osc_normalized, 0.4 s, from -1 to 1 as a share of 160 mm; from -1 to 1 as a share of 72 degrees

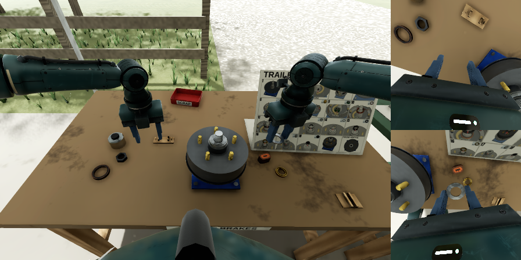R 476 -249 957, 0 0 -100, 26 -97 0, 42. L 492 147 938, 0 -1 -100, 22 -98 0, 57. Base. Head 0 44. Camera 111 0 1337, 72 0 -70, 0 -100 0

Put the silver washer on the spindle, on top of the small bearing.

[-0.040, 0.505, 0.235, 0.000, 0.000, 0.000, 0.35, 0.065, 0.493, -0.297, 0.001, 0.000, 0.145, -0.04, 0.000, 0.000, 0.000, 0.000, 0.000]
